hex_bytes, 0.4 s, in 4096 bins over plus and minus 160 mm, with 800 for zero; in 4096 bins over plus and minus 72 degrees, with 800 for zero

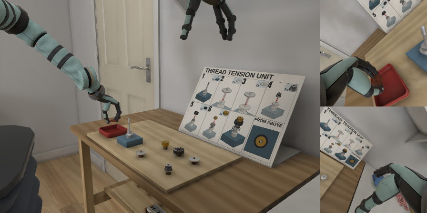R 95 -15 541, 0 100 0, 94 0 35, 81, tips 13 -10 103, 18 89 104, 3 89 105. L -193 296 969, 0 100 0, -68 0 -73, 25, tips 13 -19 104, 20 -57 105, 5 -58 105. Base. Camera 367, 0 24 97, 100 1 0

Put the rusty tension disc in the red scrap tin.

8008008008008008000008008008008008008008008008007EC7FC86B7FE8017FADF3800800800800800800800800800800800800
